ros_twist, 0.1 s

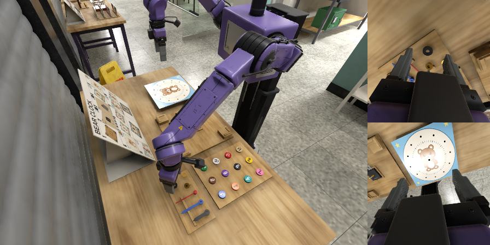R 481 -91 254, 0 0 -100, 0 -100 0, 94. L 590 460 51, -1 0 -100, -58 -81 1, 65. Base. Camera 637 738 646, -21 -65 -73, -95 32 -2

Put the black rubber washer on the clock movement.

right_twist: {linear: {x: 0.000, y: 0.000, z: 0.000}, angular: {x: 0.00, y: 0.00, z: 0.00}}
right_gripper: {position: 0.094}
left_twist: {linear: {x: 0.000, y: 0.000, z: 0.000}, angular: {x: 0.00, y: 0.00, z: 0.00}}
left_gripper: {position: 0.065}
cmd_vel: {linear: {x: 0.000, y: 0.000}, angular: {z: 0.00}}
